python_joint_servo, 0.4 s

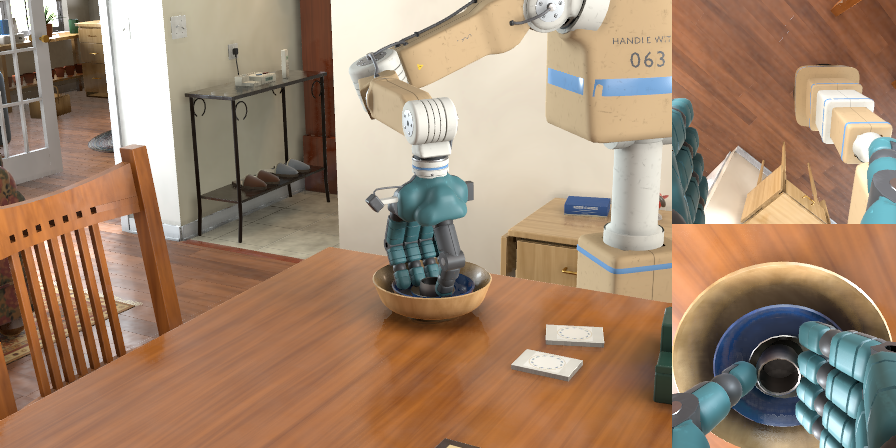R joints -3 69 95 -110 90 -6, 367 -579 64, -2 2 -100, -99 -17 1, 38, tips 0 -39 180, 43 24 184, 14 24 184, -14 24 184, -43 24 184. L joints 24 131 129 -43 85 -55, 283 336 434, 0 1 -100, 0 -100 -1, 156, tips 0 97 180, 43 -93 183, 14 -93 183, -14 -93 183, -43 -93 183. Torso joints 731. Camera 1868 -1067 641, -93 20 -29, 22 97 -4
right.servo_j([-0.046, 1.209, 1.654, -1.919, 1.568, -0.109])
right.gripper.move(0.038)
right.move_thumb(0.000, -0.039, 0.180)
right.move_index(0.043, 0.024, 0.184)
right.move_middle(0.014, 0.024, 0.184)
right.move_ring(-0.014, 0.024, 0.184)
right.move_little(-0.043, 0.024, 0.184)
left.servo_j([0.415, 2.294, 2.250, -0.752, 1.476, -0.961])
left.gripper.move(0.156)
left.move_thumb(0.000, 0.097, 0.180)
left.move_index(0.043, -0.093, 0.183)
left.move_middle(0.014, -0.093, 0.183)
left.move_ring(-0.014, -0.093, 0.183)
left.move_little(-0.043, -0.093, 0.183)
torso.move(0.731)

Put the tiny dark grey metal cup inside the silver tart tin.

right.servo_j([-0.050, 1.237, 1.669, -1.891, 1.566, -0.095])
right.gripper.move(0.045)
right.move_thumb(0.000, -0.042, 0.180)
right.move_index(0.043, 0.030, 0.184)
right.move_middle(0.014, 0.029, 0.184)
right.move_ring(-0.014, 0.030, 0.184)
right.move_little(-0.043, 0.030, 0.184)
